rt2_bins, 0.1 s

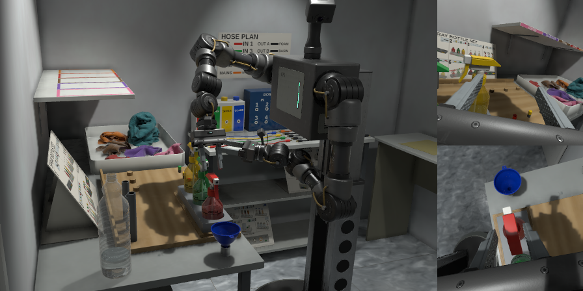R 488 193 229, -2 49 -87, 100 3 0, 42. L 371 -38 222, 87 -48 9, -48 -88 0, 86. Base. Camera 859 1464 695, -28 -92 -29, -96 29 2

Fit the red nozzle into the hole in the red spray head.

0 128 128 128 128 128 128 157 128 128 128 128 128 129 56 128 128 128
